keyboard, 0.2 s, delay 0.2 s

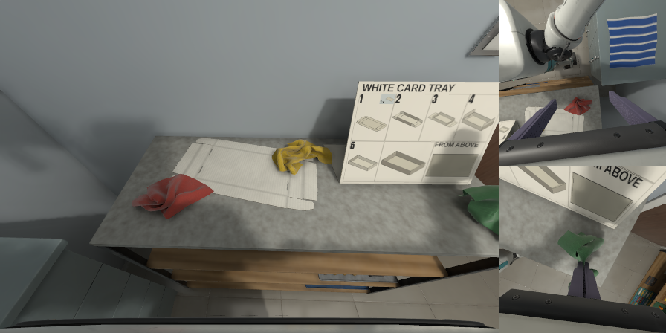R 654 358 199, 0 100 0, 97 0 24, 2. L -303 13 68, 0 100 0, -100 0 0, 128. Base. Head 0 49. Camera 1355, 0 75 66, 100 0 0

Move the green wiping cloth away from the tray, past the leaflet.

R> f18 z2
